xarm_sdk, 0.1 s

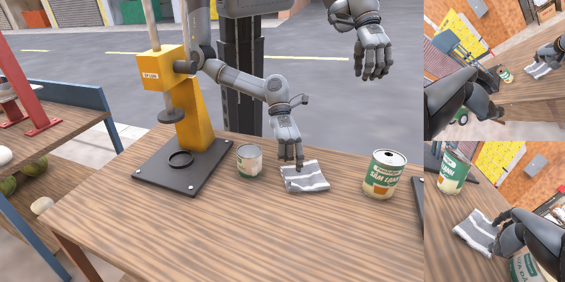R 575 -144 42, 17 -5 -98, 94 -30 18, 18, tips 14 29 123, 27 90 125, 6 39 106, -12 37 102. L 509 129 233, 12 -5 -99, -93 33 -13, 40, tips 17 -18 124, 26 -75 125, 6 -75 125, -15 -75 121. Camera 1048 -492 502, -81 20 -55, 30 95 -10
right.set_servo_cartesian([574.6, -143.6, 42.1, 169.6, -0.5, 72.6])
right.set_gripper_position(163)
right.move_thumb(14.1, 29.4, 123.3)
right.move_index(27.5, 89.5, 124.9)
right.move_middle(5.6, 39.0, 105.9)
right.move_ring(-12.0, 36.6, 101.7)
left.set_servo_cartesian([508.9, 129.4, 233.0, -172.4, -0.6, -109.5])
left.set_gripper_position(358)
left.move_thumb(16.7, -18.0, 124.0)
left.move_index(26.1, -74.8, 124.5)
left.move_middle(5.6, -74.9, 124.7)
left.move_ring(-15.1, -75.0, 121.2)

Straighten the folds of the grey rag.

right.set_servo_cartesian([572.9, -143.3, 38.3, 171.4, -0.6, 70.9])
right.set_gripper_position(153)
right.move_thumb(14.1, 30.0, 123.2)
right.move_index(27.5, 89.8, 124.8)
right.move_middle(5.6, 38.4, 105.5)
right.move_ring(-12.0, 36.6, 101.6)
left.set_servo_cartesian([509.1, 129.4, 233.0, -172.4, -0.6, -109.5])
left.set_gripper_position(355)
left.move_thumb(16.7, -17.8, 124.0)
left.move_index(26.2, -75.3, 124.8)
left.move_middle(5.6, -75.6, 124.6)
left.move_ring(-15.6, -75.7, 120.9)
